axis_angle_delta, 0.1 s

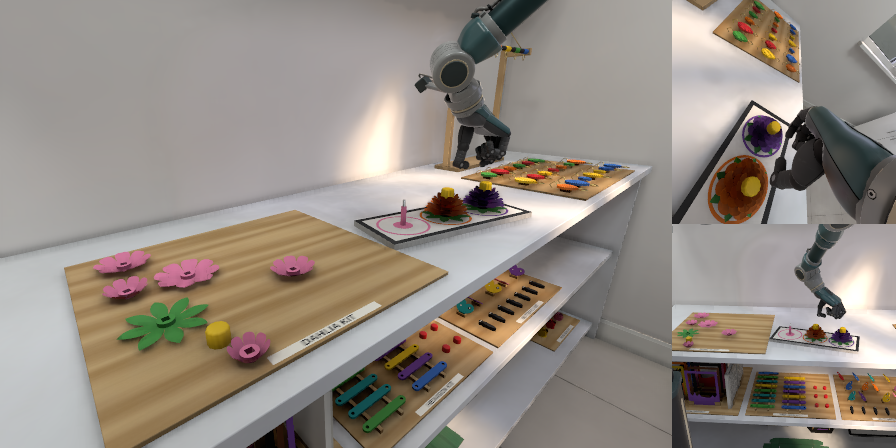R 278 -601 110, 2 -1 -100, -52 -86 0, 20, tips 17 22 106, 17 70 107, 6 43 74, -10 40 65, -21 39 59. Base. Camera 100 158 261, 54 -77 -35, -82 -57 -2

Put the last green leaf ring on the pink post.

position: 1.2 3.7 -0.1; rotation: 0.06 -0.18 0.98 3.6; gripper: 1.8; thumb: 0.1 0.1 0.0; index: 0.0 -0.1 0.0; middle: 0.0 0.0 0.0; ring: 0.0 0.0 0.1; little: 0.0 0.0 0.0
base: 0.0 0.0 0.0
